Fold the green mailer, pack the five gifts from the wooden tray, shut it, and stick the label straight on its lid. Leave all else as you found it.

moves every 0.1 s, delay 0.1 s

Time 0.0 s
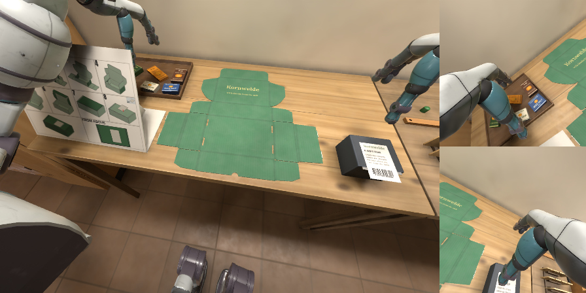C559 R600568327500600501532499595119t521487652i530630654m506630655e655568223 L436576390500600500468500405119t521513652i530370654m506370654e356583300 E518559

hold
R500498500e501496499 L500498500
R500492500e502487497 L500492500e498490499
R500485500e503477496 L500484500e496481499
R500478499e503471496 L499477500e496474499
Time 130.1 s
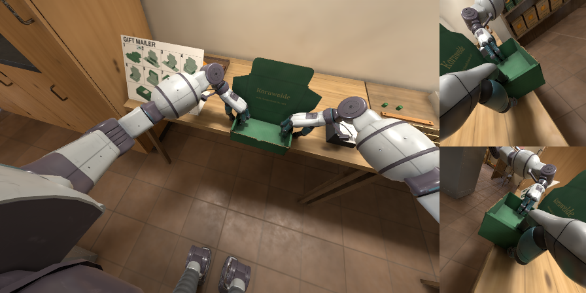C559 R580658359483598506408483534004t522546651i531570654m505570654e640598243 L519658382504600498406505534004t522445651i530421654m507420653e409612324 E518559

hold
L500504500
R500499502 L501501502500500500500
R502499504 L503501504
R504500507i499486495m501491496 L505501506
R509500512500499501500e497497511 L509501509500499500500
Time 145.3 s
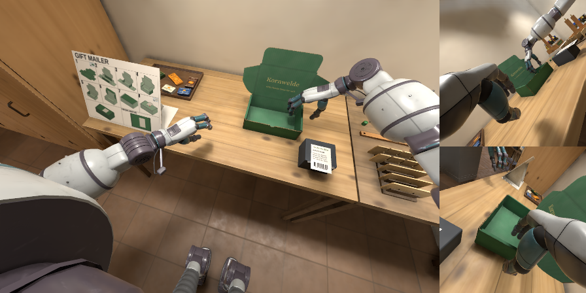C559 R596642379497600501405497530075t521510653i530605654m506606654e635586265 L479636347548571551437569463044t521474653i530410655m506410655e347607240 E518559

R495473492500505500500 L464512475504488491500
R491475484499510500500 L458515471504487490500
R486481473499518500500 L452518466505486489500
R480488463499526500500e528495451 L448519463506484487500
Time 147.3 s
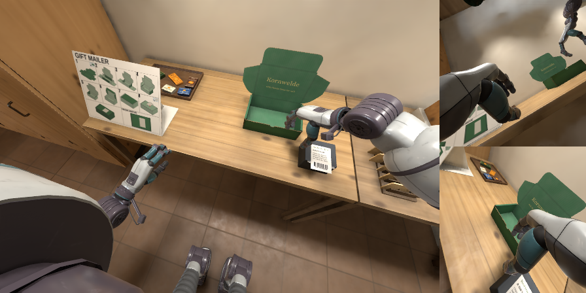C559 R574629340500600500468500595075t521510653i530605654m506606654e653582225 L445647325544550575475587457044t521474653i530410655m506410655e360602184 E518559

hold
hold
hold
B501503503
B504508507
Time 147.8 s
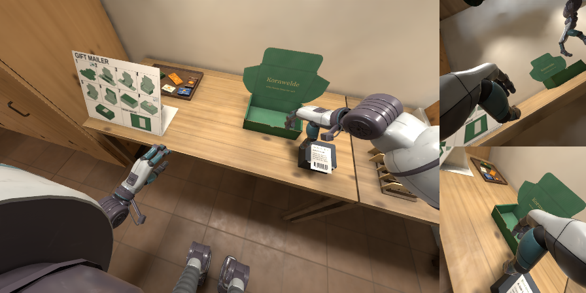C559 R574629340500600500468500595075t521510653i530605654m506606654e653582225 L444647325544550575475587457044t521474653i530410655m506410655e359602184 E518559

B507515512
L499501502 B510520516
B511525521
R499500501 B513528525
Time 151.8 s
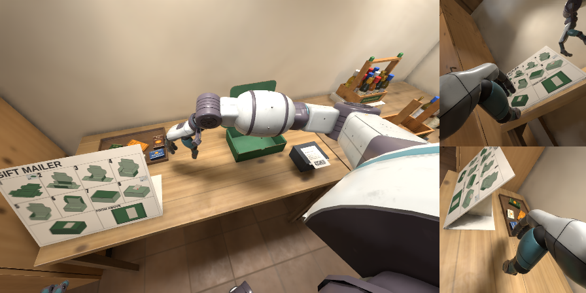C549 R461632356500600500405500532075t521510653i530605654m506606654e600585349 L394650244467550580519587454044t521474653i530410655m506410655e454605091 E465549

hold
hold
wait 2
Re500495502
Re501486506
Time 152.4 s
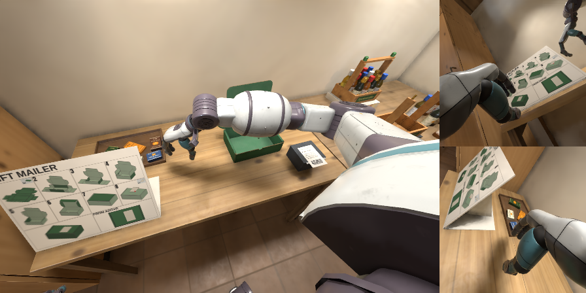C549 R460632356500600500405500532075t521510653i530605654m506606654e599585350 L394650244467550580519587454044t521474653i530410655m506410655e455605091 E465549

Re501480508
Re501479508
Re501479508
Re500479508
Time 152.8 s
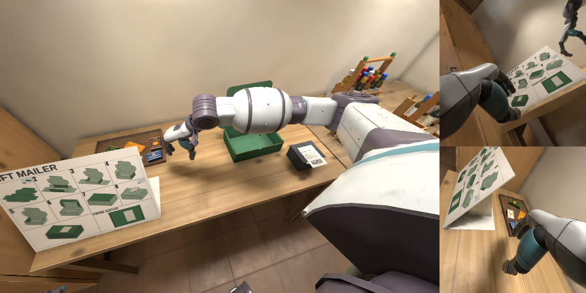C549 R460632356500600500405500532075t521510653i530605654m506606654e599577353 L394650244467550580519587454044t521474653i530410655m506410655e455605091 E465549

Re499480507
Re499480506
Re499480506
hold
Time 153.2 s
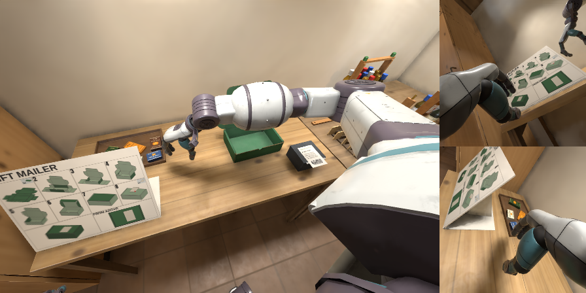C549 R460632356500600500405500532075t521510653i530605654m506606654e599569356 L394650244467550580519587454044t521474653i530410655m506410655e455605091 E465549

hold
hold
R498500502
R486502511500498500500e486500506
R471504522500497500500e471502512
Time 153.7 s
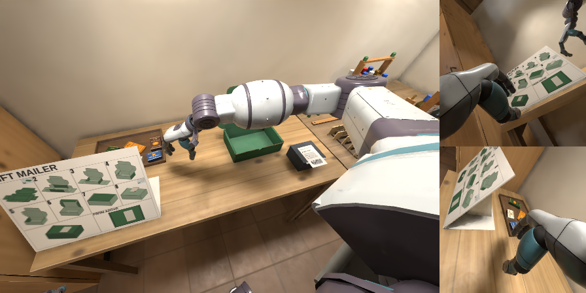C549 R459632356500600500405500531075t521510653i530605654m506606654e597568357 L393650244467550580519587454044t521474653i530410655m506410655e455605091 E465549

R455506534500495500500e456505515
R445507541500494500500e446508516
R439506544500494500500e440507515
R438508542501494500500e436507512
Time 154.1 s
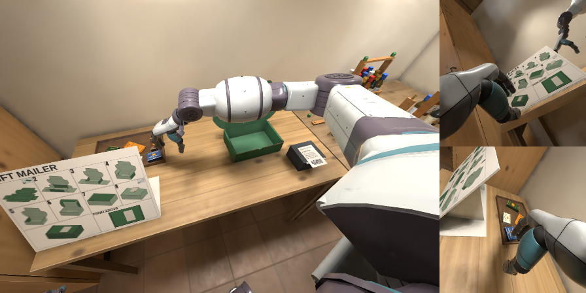C549 R441634370500600499403501524075t521510653i530605654m506606654e577570363 L394649244467550580519587454044t521474653i530410655m506410655e455605090 E465549

R435507536501494501500e433507508
R432508528501495501500e430508504
R429511516501497501500e427509499
R426510507502498501500e426508494
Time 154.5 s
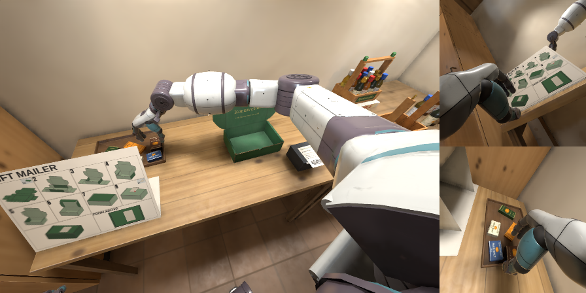C549 R418638383501600499401501517075t521510653i530605654m506606654e555572366 L394650244467550580519587454044t521474653i530410655m506410655e455605091 E465549

R426511497e426508490
R427513491501499501500e427509485
R428513487e427507480
R429511488e428504475
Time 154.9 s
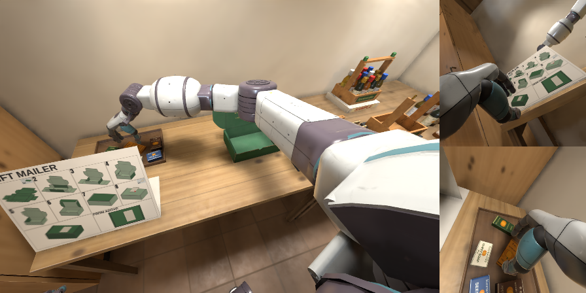C549 R385643383501600498401501514075t521510653i530605654m506606654e517576360 L394650244467550580519587454044t521474653i530410655m506410655e455605091 E465549

R440511488502500501500
R455509491
R476504496
R492501499
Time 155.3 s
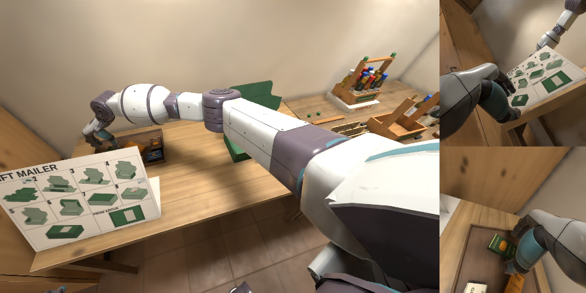C549 R364647379501600499401501514075t521510653i530605654m506606654e499577353 L394650244467550580519587454044t521474653i530410655m506410655e456605091 E465549

R500500501501500501500
hold
hold
R500515497500501500500
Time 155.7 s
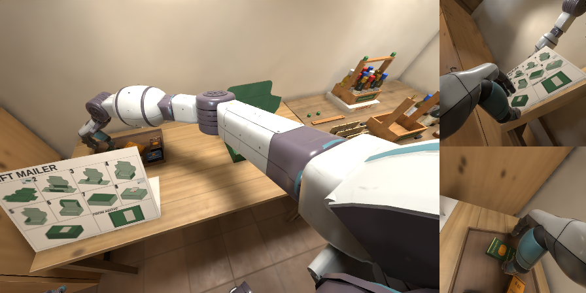C549 R361647379500600500401500514075t521510653i530605654m506606654e497577351 L394650244467550580519587454044t521474653i530410655m506410655e455605090 E465549

R501529496500502500500
R502537496500502500500
R501530500e497511494
R501518500
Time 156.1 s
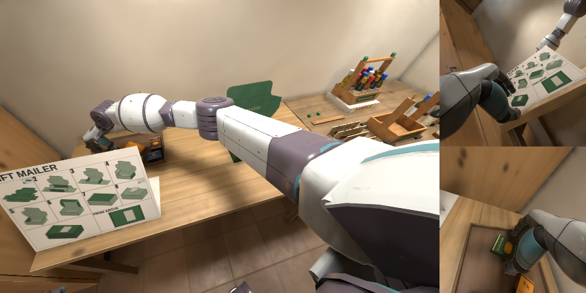C549 R362657378500600500401500516075t521510653i530605654m506606654e496583348 L394650244467550580519587454044t521474653i530410655m506410655e455605090 E465549

hold
hold
hold
hold
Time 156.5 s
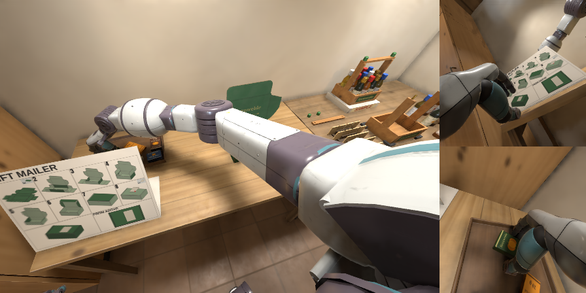C549 R362660378500600500401500516075t521510653i530605654m506606654e496583348 L394650244467550580519587454044t521474653i530410655m506410655e455605091 E465549

hold
hold
R499500501
hold
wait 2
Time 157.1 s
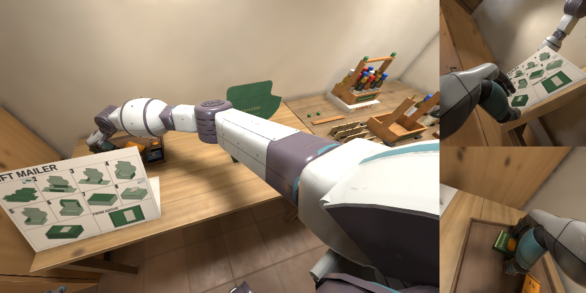C549 R362660378500600500401500516075t521510653i530605654m506606654e495583348 L394650244467550580519587454044t521474653i530410655m506410655e455605091 E465549

Rt500505500i500496500m500497500
Rt500508500i500493500m500493500
Rt500511500i500490500m500490500
Rt500511500i500489500m500489500
Rt500510500i500489500m500489500
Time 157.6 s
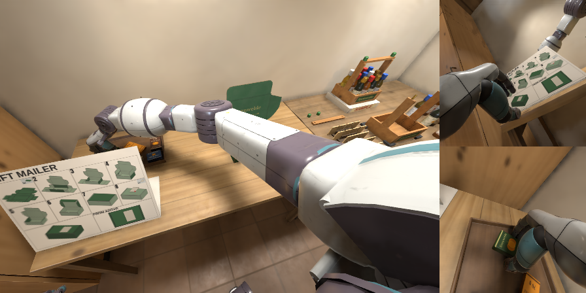C549 R362660378500600500401500516057t521520653i529597654m506598654e495583348 L394650244467550580519587454044t521474653i530410655m506410655e455605091 E465549

Rt500501500i500499500m499500500
Rt501511499i500494499m500499499
Rt502522496i500488498m500496498
Rt502526495i500484497m501492498
hold
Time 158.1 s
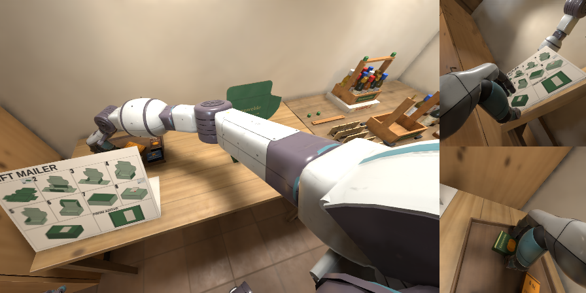C549 R362660378500600500401500516050t521524653i530593655m506594654e495583348 L394650244467550580519587454044t521474653i530410655m506410655e455605091 E465549

Rt502528494i500480496m500488498
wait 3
R500495500
R500486500
R500475500
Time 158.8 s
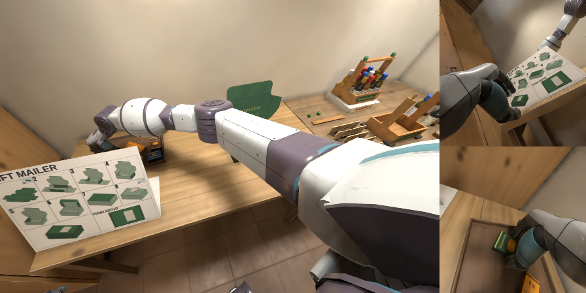C549 R362658378500600500401500516049t522523653i530592655m506593655e496582349 L394650244467550580519587454044t521474653i530410655m506410655e455605090 E465549

R500467501
R500471500
R500483500
hold
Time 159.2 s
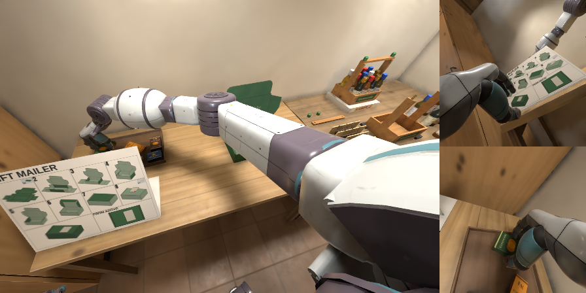C549 R362648378499600500401499516049t521523653i530592655m506593655e497578352 L394650244467550580519587454044t521474653i530410655m506410655e455605091 E465549

hold
hold
R518496504500501500500
R539492507500503500500e542495521
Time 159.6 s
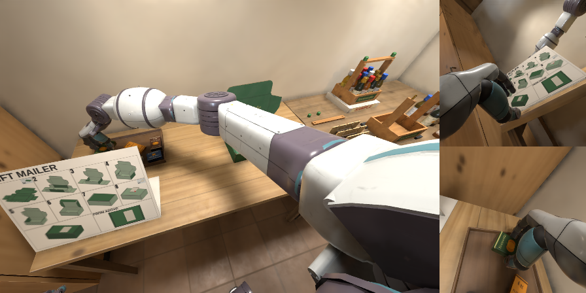C549 R364648378500600500401500516049t521523653i530592655m506593655e500578353 L394650244467550580519587454044t521474653i530410655m506410655e455605091 E465549

R561488513500504500500e564493529
R571485514499504500500e573492527
R577486516499504499500e578494523
R577485514499505500500e578492517
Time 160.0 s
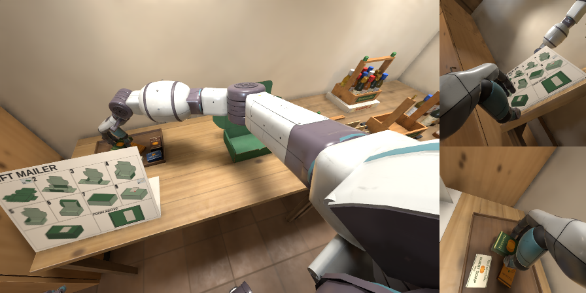C549 R390642383499600501402499522049t521523653i530592655m506593655e528575363 L394649244467550580519587454044t521474653i530410655m506410655e455605090 E465549

R578488510499507499500e578492512
R578488506499510499500e578491506
R579491499499513499500e577492500
R579491494499516499500e577492495
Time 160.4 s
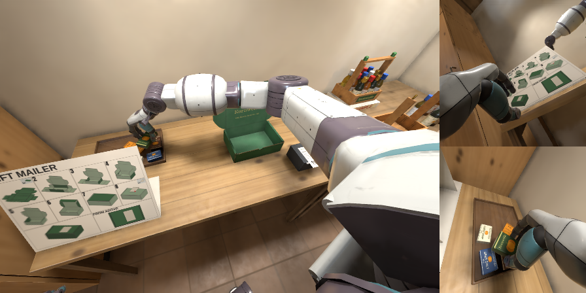C549 R417638386499600501405499533049t521523653i530592655m506593655e552573366 L394649244467550580519587454044t521474653i530410655m506410655e455604090 E465549

R579494489499519499500e574493490
R578496485498521499500e571494486
R577495483499522499500e569492482
R578497483499522499500e566491478
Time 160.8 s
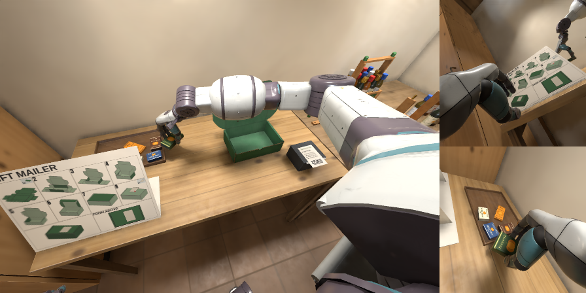C549 R453635380499600500420499560049t521523653i530592655m506593655e589569360 L394649244467550580519587454044t521474653i530410655m506410655e455604090 E465549

R578497487500521499500e565486475
R579497492499520499500e562479473
R579498499499518499500
R579500506499516499500
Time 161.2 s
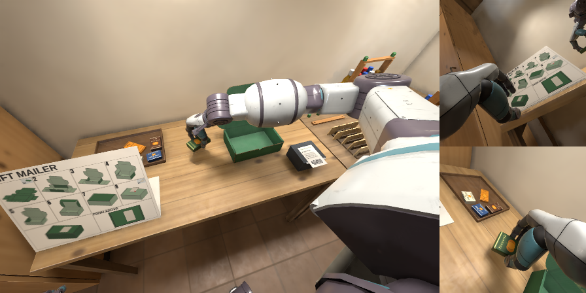C549 R484634377499600500440499580049t521523653i530592655m506593655e615562349 L394650244467550580519587454044t521474653i530410655m506410655e455605090 E465549

R577500514500514499500
R576501520500512499500
R575501524499511499500
R574501526499510499500
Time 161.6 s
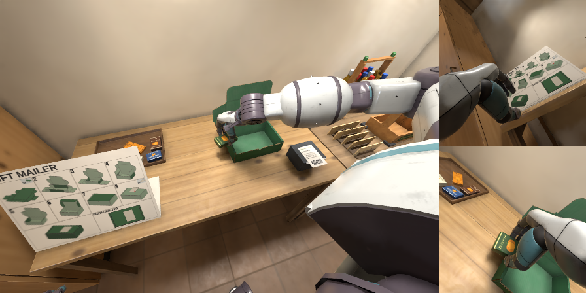C549 R515635383499600500455500589049t521523653i530592655m506593655e636550333 L394650244467550580519587454044t521474653i530410655m506410655e455605090 E465549

R574501527500509499500
R573503527500509499500
R570507526500509500500
R563514524500508500500e515483478
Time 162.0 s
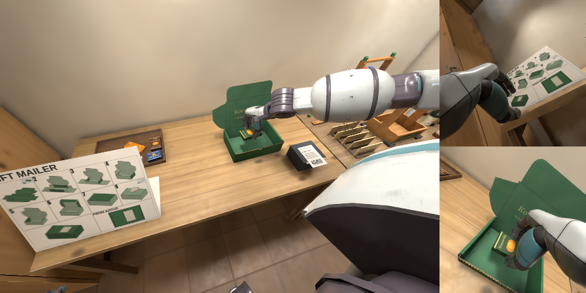C549 R544636394500600500466500594049t521523653i530592655m505593655e648537320 L394650244467550580519587454044t521474653i530410655m506410655e455605091 E465549

R542528518500506500500e507498491
R519541512
R503547506500501499500
R499544504
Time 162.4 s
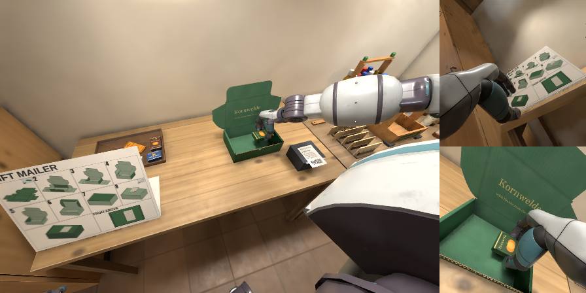C549 R556648399499600499471500596049t521523653i530592655m505593655e649537318 L393650244467550580519587454044t521474653i530410655m506410655e455605091 E465549

R498533502
R499523500
R499512499
hold
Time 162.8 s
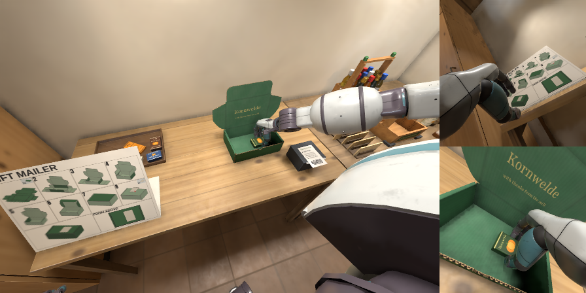C549 R555660401500600500471500596049t521523653i530592654m505592654e645543324 L393650244467550580519587454044t521474653i530410655m506410655e455605091 E465549

hold
hold
Rt502522495i499486497m501493498
Rt500508499i500495499m500498499
Rt500499500i500501500m500501500
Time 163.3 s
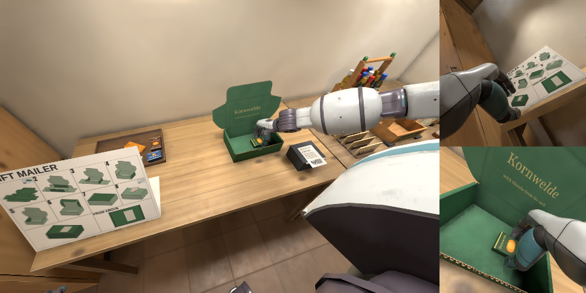C549 R555660401500600501471499596050t521522653i530592654m506593654e645543324 L394650244467550580519587454044t521474653i530410655m506410655e455605091 E465549

hold
hold
Rt500499500i500501500m500501500
Rt500498500i500503500m500503500
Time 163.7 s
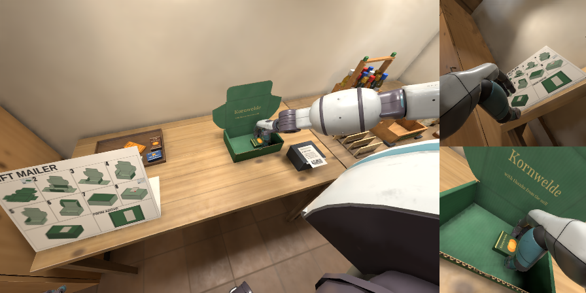C549 R555661400500600500471500596054t521520653i530594654m506594654e645544324 L394650244467550580519587454044t521474653i530410655m506410655e455605091 E465549

Rt500494500i500507500m500507500
Rt500492500i500511500m500511500
Rt500494500i500511500
Rt500498500i500506500m500506500
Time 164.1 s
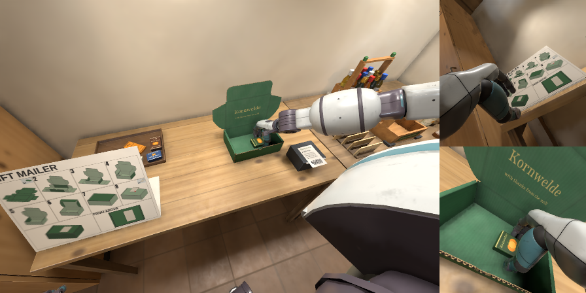C549 R555661400500600500471500596071t521513653i530605654m505604654e645544324 L394650244467550580519587454044t521474653i530410655m506410655e455605091 E465549

Ri500499500
Ri500496500
hold
R500498500m501500500
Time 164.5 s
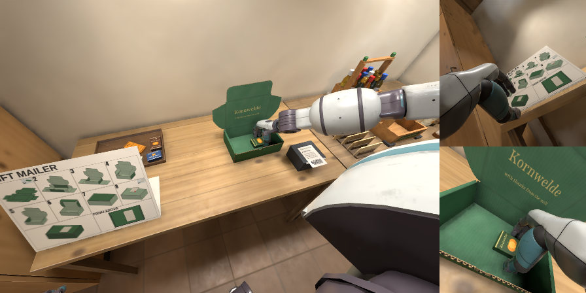C549 R555661400500600500471500596071t521513653i530603654m505606654e645544324 L394650244467550580519587454044t521474653i530410655m506410655e455605091 E465549

R500488500m501499500
R501475499m500498500
R501458497m500497500
R497447494500499501500
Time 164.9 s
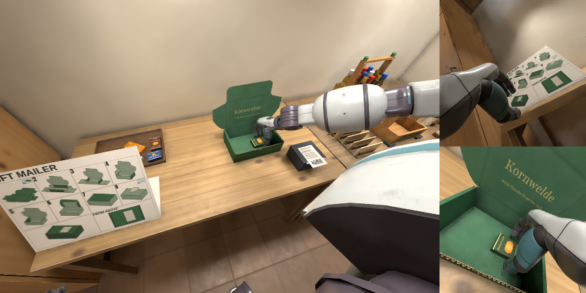C549 R556652399500600500471500596070t521513653i530603654m506604654e647540320 L394650244467550580519587454044t521474653i530410655m506410655e455605090 E465549

R479450488500496500500
R459464481500493500500
R440481477499491500500
R433492476499490500500
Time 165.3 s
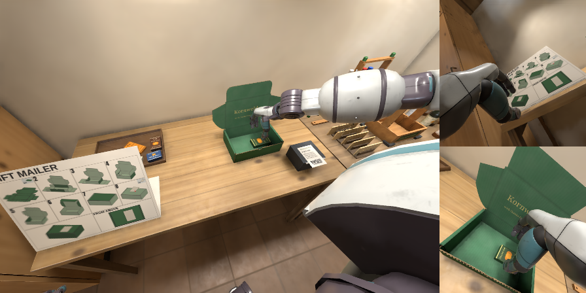C549 R542636393500600500464500593070t521513653i530603654m506603654e647538321 L394650244467550580519587454044t521474653i530410655m506410655e455605091 E465549

R430497475500489500500
R430498475500489500500
R430497475500489500500e463530536
R430497475500489500500
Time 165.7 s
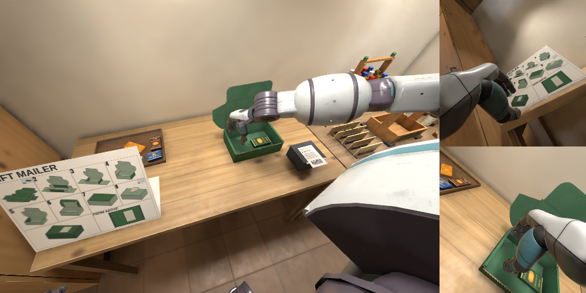C549 R517636384500600500452500588070t521513653i530603654m506603654e639547330 L394650244467550580519587454044t521474653i530410655m506410655e455605091 E465549

R429497479500487500500
R428499482500485500500
R427501487500483500500e447526533
R427501492500481501500e445521531
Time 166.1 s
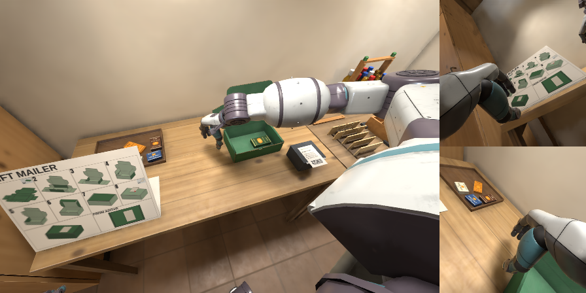C549 R484635376501600500434500575070t521513653i530603654m506603654e616562348 L394650244467550580519587454044t521474653i530410655m506410655e455605091 E465549

R426501498500478501500e443517528
R427503502500475501500e441516525
R426502506500474501500e439510523
R427505507500473501500e436508521
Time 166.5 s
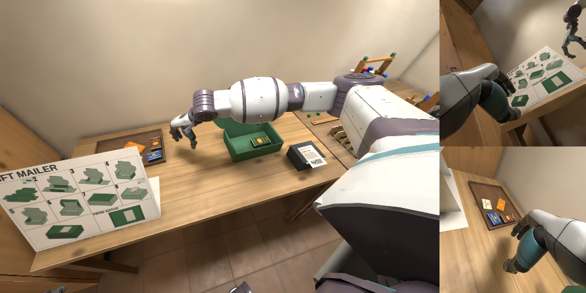C549 R454636376501600500413501549070t521513653i530603654m506603654e591568360 L394650244467550580519587454044t521474653i530410655m506410655e455605091 E465549

R426504507500474501500e433506518
R427507504500475501500e431507514
R427509499500477501500e429508509
R429512493500480501500e429510503
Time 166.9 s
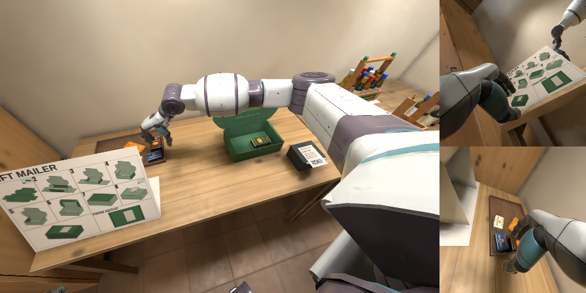C549 R424638377501600500401501515070t521513653i530603654m506603654e562570366 L394649244467550580519587454044t521474653i530410655m506410655e455605090 E465549

R431515486500484502500e431513498
R435518481501488502500e435514493
R447518481501491501500e446513491
R460513484501494501500e459509491
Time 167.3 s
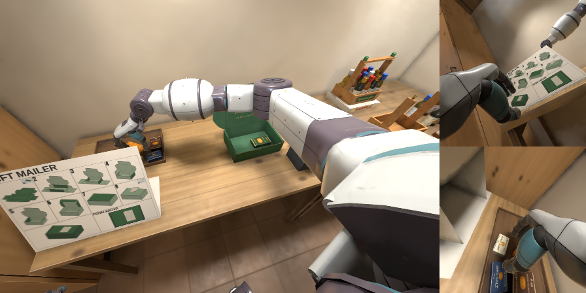C549 R398644371501600500400501495070t521513653i530603654m506603654e535575364 L394650244467550580519587454044t521474653i530410655m506410655e455605091 E465549

R480509491
R494504497
hold
R501500501
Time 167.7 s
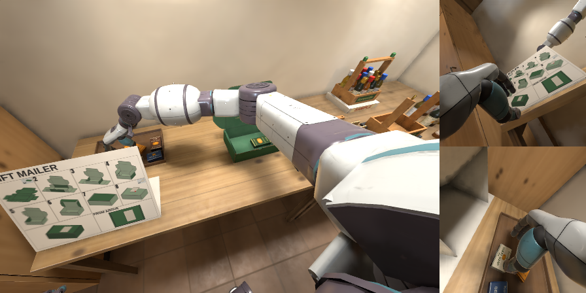C549 R392647369500600500400500493070t521513653i530603654m506603654e529577363 L393650244467550580519587454044t521474653i530410655m506410655e455605091 E465549

R500501500500500500500
R501509499t501496500i500504500m500504500
R505523496500502500500t501493500i500507500m500507500
R507533495t500490500i500509500m500509500
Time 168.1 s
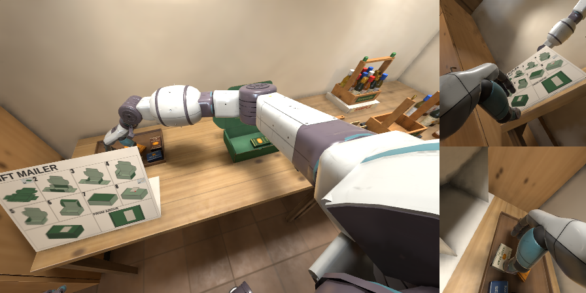C549 R393651368500600500400500494077t521510653i530607654m506607654e530579362 L394650244467550580519587454044t521474653i530410655m506410655e455605091 E465549

R505534497500502500500t500493500
R501524500
R500513500
R500503499
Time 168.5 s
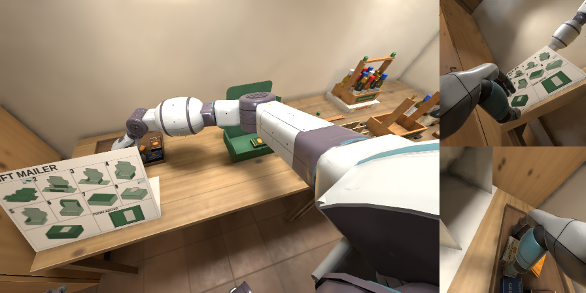C549 R394661367500600500400500496090t521503653i530612654m506613654e530584360 L394650244467550580519587454044t521474653i530410655m506410655e455605091 E465549

hold
hold
Rt500501500i500498500m500498500
Rt500504500i500494500m500495500
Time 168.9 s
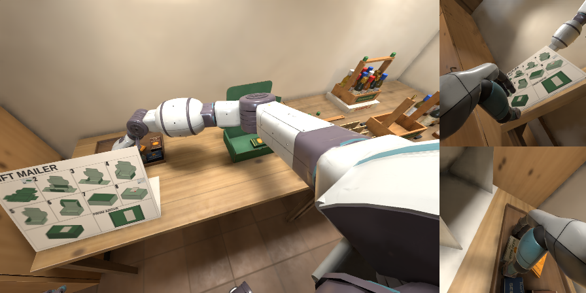C549 R394661367500600500400500496089t521503653i530612654m506613654e531584360 L393650244467550580519587454044t521474653i530410655m506410655e455605091 E465549

Rt500508500i500491500m500491500
Rt500510500i500490500m500490500
Rt500510500i500490500m500489500
Rt500510500i500495500m500495500
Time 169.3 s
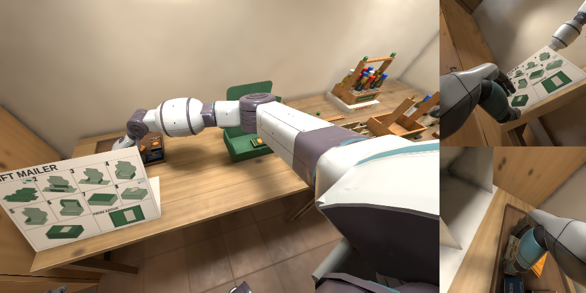C549 R394661367500600500400500496068t521512654i530600654m506601654e531584360 L394650244467550580519587454044t521474653i530410655m506410655e455605091 E465549

Rt500499500i500499500m499500500
Rt500507500i500495500m500498500
Rt501517498i500489499m500495499
Rt501524497i500485498m500492498
hold
Rt501524497i499482498m500490499
R500499500
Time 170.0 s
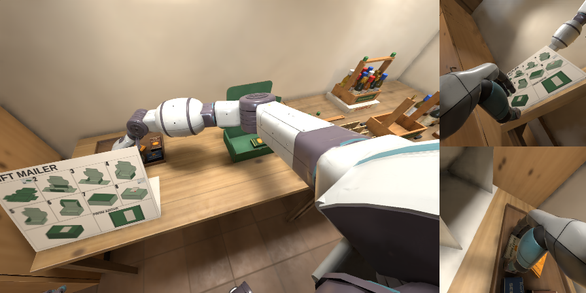C549 R394661367500600500400500496065t521514653i530599655m506600654e531584360 L394650244467550580519587454044t521474653i530410655m506410655e455605091 E465549

hold
R500498500
R500491500e500493504
R500481500e501488506
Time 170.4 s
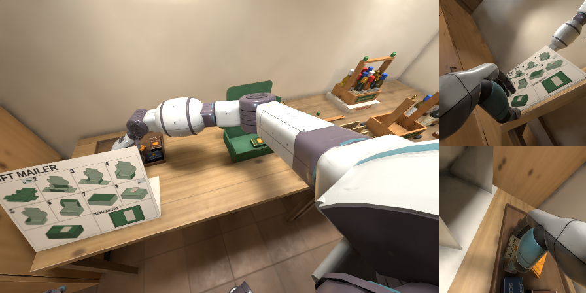C549 R394660367500600500400500496064t521514653i529598655m506599655e531583360 L394650244467550580519587454044t521474653i530410655m506410655e455605091 E465549

R500470501e503484507
R500468500e503485506
R500477500
hold
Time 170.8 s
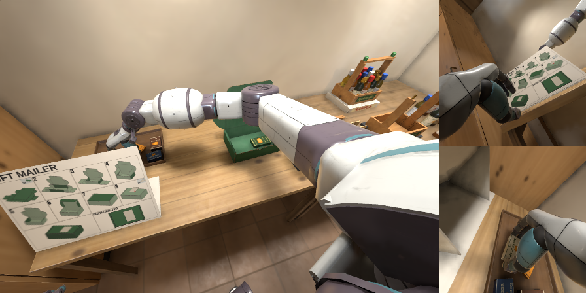C549 R394648367500600500400500496064t521514653i529598655m506599655e532578363 L394649244467550580519587454044t521474653i530410655m506410655e455605091 E465549

hold
hold
hold
R515493508500502500500
